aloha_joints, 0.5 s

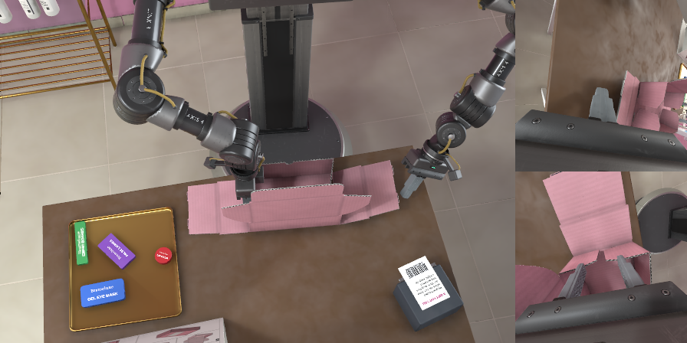R joints 78 14 -110 89 -67 -11 76, 490 -116 888, 1 0 -100, -100 2 -1, 58. L joints 57 57 -106 96 -9 -8 -59, 501 298 843, 43 -47 -77, 1 -85 52, 0. Torso joints 867. Base. Camera 1203 -71 2391, -46 -1 -89, 6 100 -4
[0.995, 0.988, -1.848, 1.680, -0.158, -0.146, -1.022, 0.00, 1.365, 0.244, -1.914, 1.547, -1.173, -0.196, 1.321, 0.52, 0.867, 0.000, 0.000, 0.000]

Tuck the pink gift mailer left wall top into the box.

[1.164, 0.895, -1.839, 1.928, -0.409, -0.474, -0.802, 0.00, 1.349, 0.240, -1.922, 1.512, -1.157, -0.185, 1.291, 0.53, 0.866, 0.000, 0.000, 0.000]
